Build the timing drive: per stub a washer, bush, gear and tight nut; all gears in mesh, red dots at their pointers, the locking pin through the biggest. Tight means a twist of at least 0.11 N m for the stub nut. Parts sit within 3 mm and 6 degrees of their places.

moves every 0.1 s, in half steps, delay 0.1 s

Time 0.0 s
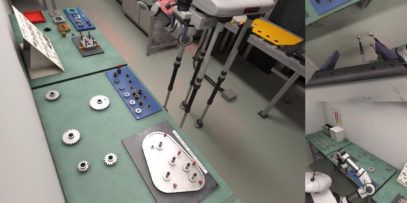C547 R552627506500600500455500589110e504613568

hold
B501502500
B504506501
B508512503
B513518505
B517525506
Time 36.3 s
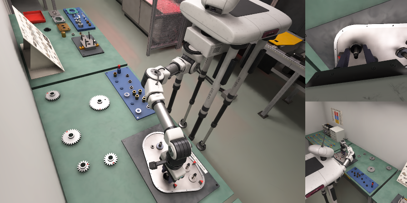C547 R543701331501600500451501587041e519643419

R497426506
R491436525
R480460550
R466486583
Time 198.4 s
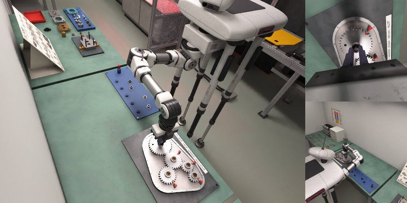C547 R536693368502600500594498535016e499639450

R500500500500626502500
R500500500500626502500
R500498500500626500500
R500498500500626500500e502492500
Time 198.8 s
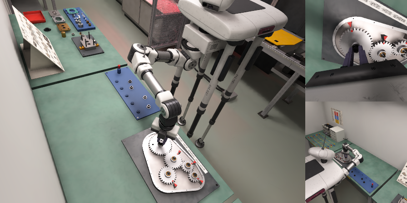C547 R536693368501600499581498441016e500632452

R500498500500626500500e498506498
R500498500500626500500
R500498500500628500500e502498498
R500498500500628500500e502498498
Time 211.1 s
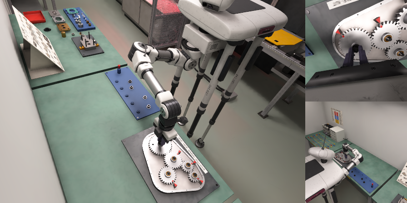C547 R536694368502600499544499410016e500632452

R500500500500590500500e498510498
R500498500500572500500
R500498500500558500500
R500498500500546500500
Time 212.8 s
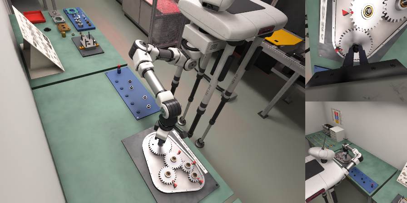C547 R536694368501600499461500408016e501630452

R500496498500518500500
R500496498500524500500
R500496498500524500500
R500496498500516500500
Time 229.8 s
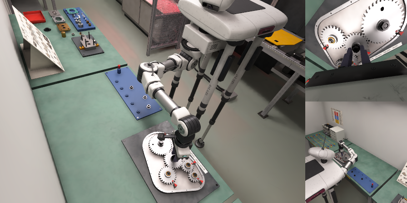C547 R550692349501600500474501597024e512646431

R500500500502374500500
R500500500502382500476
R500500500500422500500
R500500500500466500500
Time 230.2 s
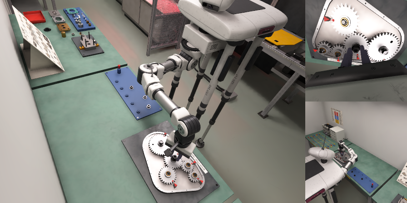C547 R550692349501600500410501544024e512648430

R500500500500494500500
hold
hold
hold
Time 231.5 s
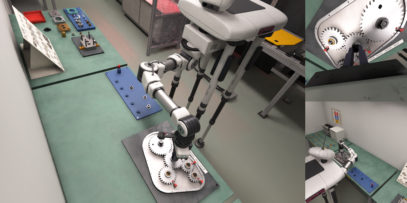C547 R550693349501600500502500600016e513645431

R500500500500626500500
R498500500500626500500
R498500500500626500500
R498500500500626500500e500492502
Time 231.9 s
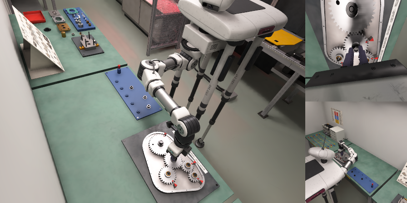C547 R550693349502600500578499563016e513642431

R500500500500628500500
R500500500500628500500
R500500500500626500500
R498500500500626500500
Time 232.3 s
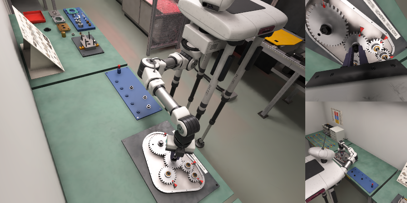C547 R550693349502600500595498470016e513639432

R498500500500626500500
R498498500500626500500
R498498500500626500500
R498498500500626500500
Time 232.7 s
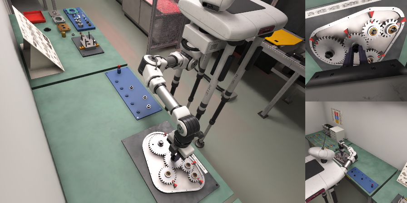C547 R550693349502600499538499408016e514635432

R498498500500626500500
R498498500500626500500
R498498500500626500500
R498498500500618500510
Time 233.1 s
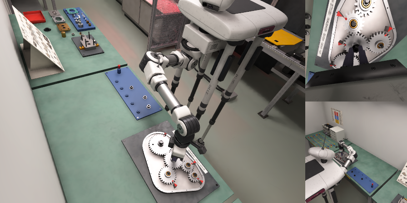C547 R551693349501600499454500411016e515631433

R498498500500578500508
R498498500500534500500
hold
hold
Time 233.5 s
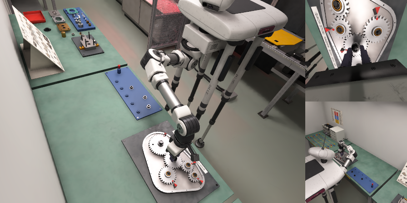C547 R550693349501600499426501433025e516629433

hold
R500500500500492500500
R500500500500450500500
R500500500500406500500
R502500500502380500500
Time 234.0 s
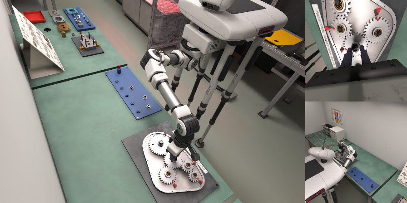C547 R550693349502600499442500419024e515631433

R500502500500376500500
R502500500500374500500
R500502500500374500500
R500500500500372500500
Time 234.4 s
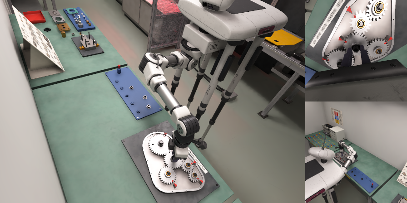C547 R550693349502600500524499403024e514635432

R500502500500374500500
R500500500500374500500
R500500500500374500500
R500500500498374500500
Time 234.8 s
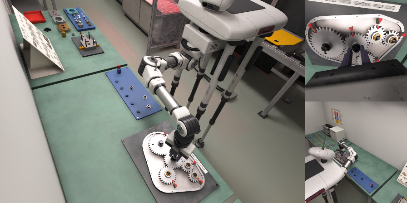C547 R550693349502600500590499456024e513639432

R500500500498374500500
R500500500500374500500
R500500500500374500500
R500500500500374500500
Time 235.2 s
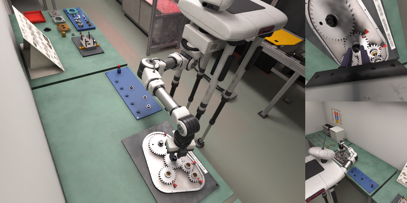C547 R550693349501600500592499540024e513642431

R500502500500374500500
R500502500500374500500
R502500500500374500500
R500500500500374500500
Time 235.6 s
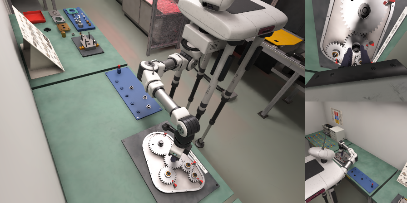C547 R550693349501600500538500592024e512644431

R500500500500374500500
R500500500500372500500
R500500500500372500500
R500500500500374500500e500514496
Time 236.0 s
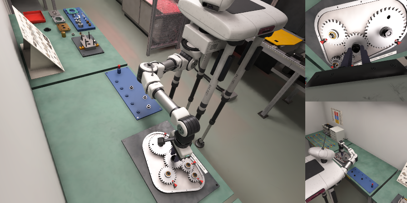C547 R550693349501600500454501589024e512646431

R500500500500382500476
R500500500500422500500
R500500500
hold
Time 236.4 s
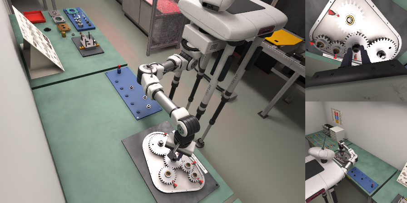C547 R550693349501600500405502530024e512648430

R500500500500500500500
R500500500
hold
hold
hold
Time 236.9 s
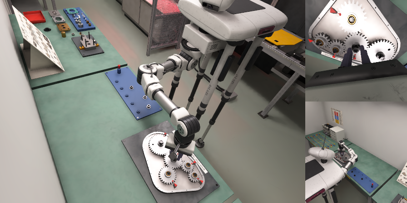C547 R550693349501600500405502530022e512648430

hold
hold
hold
R500500500500548500500
R500500500500596500500
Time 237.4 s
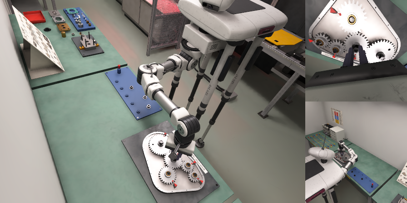C547 R550693349502600500405502531016e512648430

R500500500500624500500
R500500500500626500500
R500500500500626500500
R500500500500626500500
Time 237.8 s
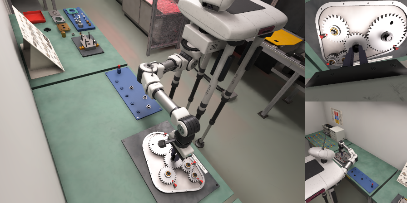C547 R550693349501600499460501592016e512646431

R498500500500626500500
R498500500500626500500
R498500500500626500500
R498500500500628500500
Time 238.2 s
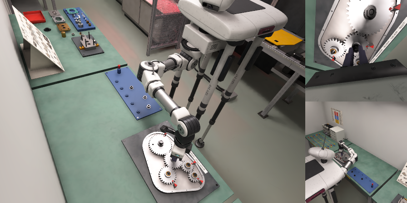C547 R550693349501600500553500585016e513643431

R500500500500628500500e502494498
R500500500500626500500
R498500500500626500500
R498500502500626500500
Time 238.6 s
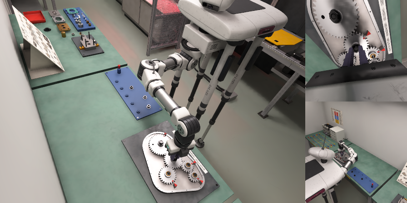C547 R550693349501600500599499513016e513641431

R498500502500626500500
R500500500500626500500
R500500500500626500500
R500498500500626500500
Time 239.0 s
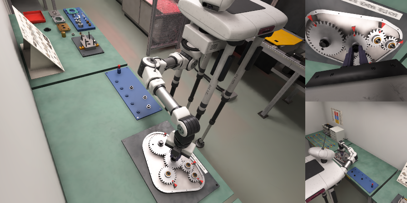C547 R550693349501600500581499441016e513639432

R498498500500626500500
R498498500500626500500
R498498500500626500500
R498498500500628500500
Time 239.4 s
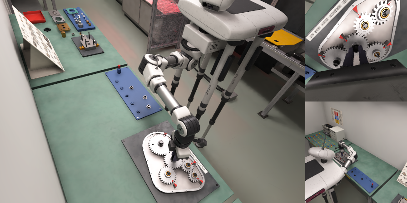C547 R550693349501600500507500400016e514635432

R498498500500628500500
R498498500500618500510
R498498500500578500508
hold
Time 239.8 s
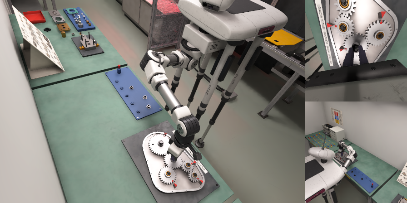C547 R551693349501600500428501430016e516630433

hold
hold
hold
R502500500500492500500
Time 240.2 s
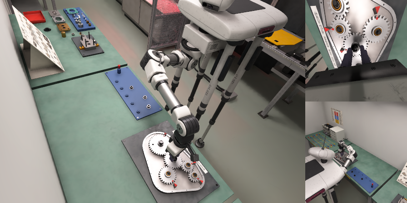C547 R550693349501600500426501432024e516630433

R502500500500452500500
R500500500500406500500
R500502500500380500500
R500500500500374500500
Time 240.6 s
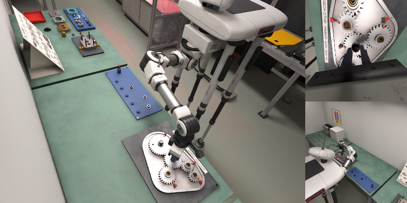C547 R550693349502600500470500404024e515633433

R500500500500374500500
R500500500500374500500
R500502500500374500500
R500500500500374500500
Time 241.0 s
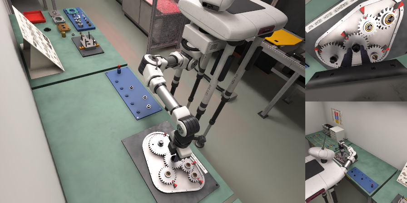C547 R550693349502600500554499416024e514637432

R500500500500374500500
R500500500500374500500
R500502500500374500500
R500502500500374500500
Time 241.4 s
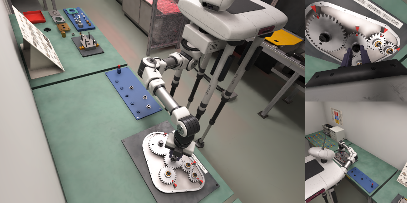C547 R550693349501600500597499477024e513639432

R500500500500374500500
R500500500500374500500
R502500500500374500500
R500502500500374500500
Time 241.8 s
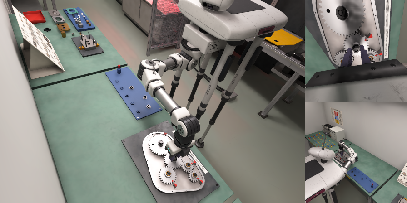C547 R550693349501600500574499568024e513643431

R500500500500374500500
R500500500500374498500
R500500500500374500500
R500500500500374500500
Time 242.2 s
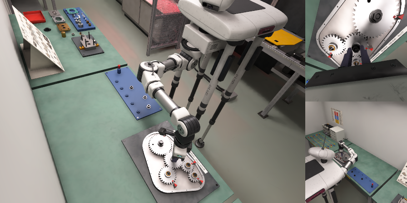C547 R550693349501600500496500600024e512645431

R502500500500372500500
R502500500500372500500
R500500500500374500500
R500500500500382500476e501518494
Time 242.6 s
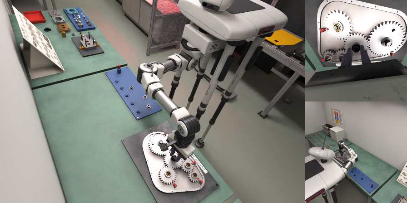C547 R550693349501600499420501560024e512647431

R500500500502422500500
hold
R500500500500494500500
R500500500
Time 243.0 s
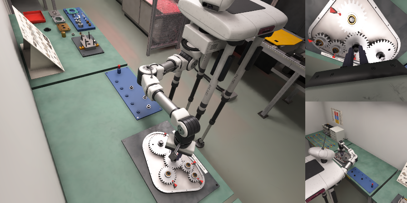C547 R550693349501600500405501530017e512649430

hold
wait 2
R500500500500550500500
R500500500500598500500
R500500500500624500500
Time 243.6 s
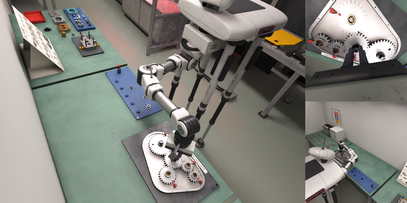C547 R550693349501600500408501539016e512649430

R500500500500626500500
R500500500500626500500
R500500500500626500500
R500500500500626500500
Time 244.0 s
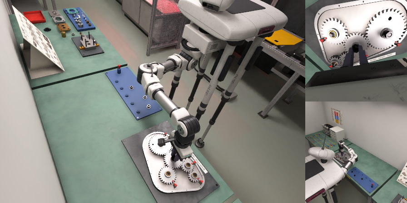C547 R550693349501600500470501595016e512647430

R498500500500628500500
R498500500500626500500
R498500500500626500500
R500500500500626500500
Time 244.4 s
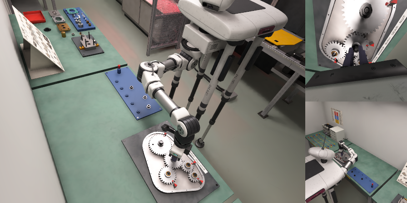C547 R550693349502600500562499578016e512644431

R500500500500628500500
R500500500500626500500
R498500500500626500500
R498500500500626500500
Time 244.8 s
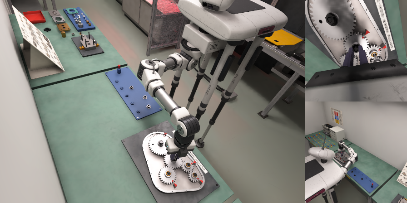C547 R550693349502600499600498502016e513641432

R498500500500626500500
R498500500500626500500
R500500500500628500500
R498500500500628500500
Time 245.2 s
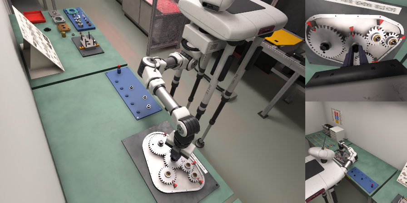C547 R550693349502600499574498433016e513638432

R498498500500626500500
R498498500500626500500
R498498500500626500500
R498498500500626500500
